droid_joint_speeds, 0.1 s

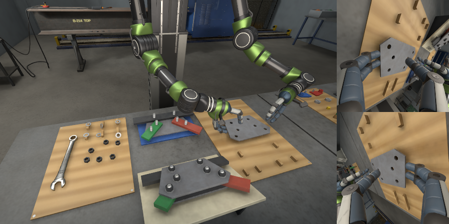R joints -18 9 68 90 -54 80, 542 104 71, 20 64 -74, -23 -71 -67, 55, tips 0 -37 146, 12 35 146, -12 35 146. L joints 36 21 52 77 -103 68, 540 315 70, 23 -63 -75, 23 -71 67, 55, tips 0 37 146, 12 -35 147, -12 -35 147. Torso joints 783. Base. Camera 927 -317 537, -73 25 -63, 29 96 4

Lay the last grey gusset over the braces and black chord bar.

[0.00, 0.00, -0.01, 0.00, 0.00, 0.00, 0.56, 0.000, 0.000, 0.000, 0.000, 0.000, 0.000, 0.000, 0.000, 0.000, 0.00, 0.01, -0.02, 0.00, 0.00, -0.01, 0.56, 0.000, 0.000, 0.000, 0.000, 0.000, 0.000, 0.000, 0.000, 0.000, 0.000, 0.000, 0.000, 0.00]
